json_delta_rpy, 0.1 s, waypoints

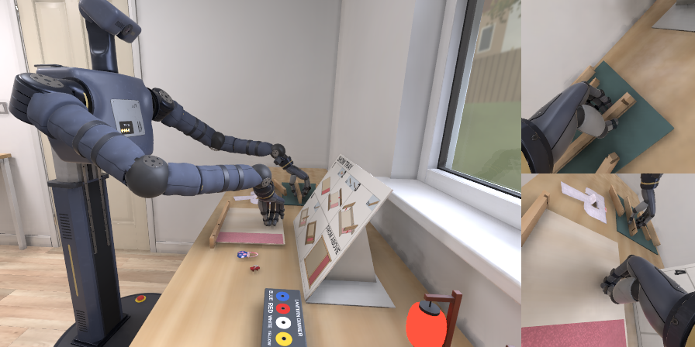R 553 104 24, 0 1 -100, 17 98 1, 0, tips 14 46 122, 21 50 125, 6 49 125, -12 51 122, -28 87 110. L 636 436 32, 5 1 -100, -100 1 -5, 20, tips 17 -29 124, 22 -65 126, 4 -62 125, -12 -59 121, -27 -61 109. Base. Camera 727 -731 408, -23 94 -24, 97 24 2

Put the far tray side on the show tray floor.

{"right": {"position": {"x": -1.4, "y": -2.7, "z": -14.0}, "rotation": {"roll": -0.7, "pitch": 0.1, "yaw": -0.2}, "thumb": {"thumb_x": 6.1, "thumb_y": 29.0, "thumb_z": -16.6}, "index": {"index_x": -1.6, "index_y": -18.8, "index_z": -8.7}, "middle": {"middle_x": -0.5, "middle_y": -8.2, "middle_z": -4.5}, "ring": {"ring_x": -0.1, "ring_y": 0.7, "ring_z": 0.0}, "little": {"little_x": 0.0, "little_y": 1.3, "little_z": -0.1}}, "left": {"position": {"x": 0.8, "y": 1.0, "z": -1.5}, "rotation": {"roll": 0.0, "pitch": 0.1, "yaw": 0.2}, "grip": 0.30, "thumb": {"thumb_x": -2.0, "thumb_y": 3.4, "thumb_z": 0.0}, "index": {"index_x": 0.0, "index_y": -3.8, "index_z": 0.2}, "middle": {"middle_x": 0.0, "middle_y": -6.3, "middle_z": 0.1}, "ring": {"ring_x": -0.3, "ring_y": -10.1, "ring_z": 0.3}, "little": {"little_x": -0.5, "little_y": -9.6, "little_z": 0.0}}, "base": {"forward": 0.4, "left": 0.0, "turn_left": 0.0}}
